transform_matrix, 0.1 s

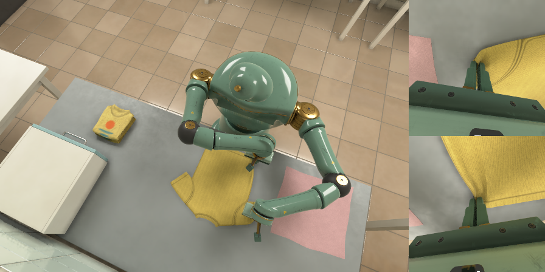R 386 119 14, -1 1 -100, 1 -100 -1, 3. L 621 187 15, -1 0 -100, -1 -100 0, 5. Base. Camera 760 42 1060, -35 -17 -92, -39 92 -2
right matrix: 1.000 0.006 -0.011 0.386 0.006 -1.000 0.007 0.119 -0.011 -0.007 -1.000 0.014; gripper: 0.003
left matrix: 1.000 -0.008 -0.006 0.621 -0.008 -1.000 0.002 0.187 -0.006 -0.002 -1.000 0.015; gripper: 0.005
base: 0.000 0.000 0.000

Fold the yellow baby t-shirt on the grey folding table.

right matrix: 1.000 0.006 -0.013 0.385 0.006 -1.000 0.004 0.116 -0.013 -0.005 -1.000 0.012; gripper: 0.008
left matrix: 1.000 -0.009 -0.010 0.621 -0.009 -1.000 0.000 0.185 -0.010 0.000 -1.000 0.013; gripper: 0.007
base: 0.000 0.000 -0.001
